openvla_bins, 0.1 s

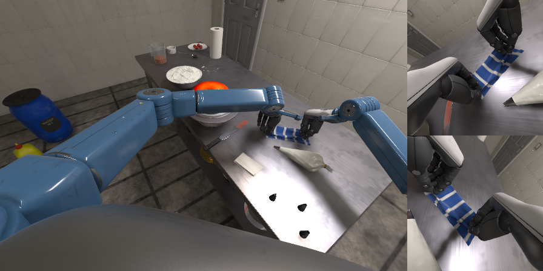R 528 -3 838, -1 73 68, -7 -68 73, 0, tips 21 57 177, 30 74 179, 6 72 178, -18 70 173, -39 73 155. L 347 -22 855, -1 73 68, -55 56 -61, 0, tips 22 -58 177, 30 -75 179, 6 -70 178, -18 -70 173, -39 -73 155. Camera 652, 0 -67 -75

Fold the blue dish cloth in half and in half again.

128 128 128 128 128 128 0 128 127 129 128 129 128 128 129 128 128 128 128 128 128 128 128 128 128 128 128 128 0 128 128 128 128 128 128 128 128 128 128 128 128 128 128 128
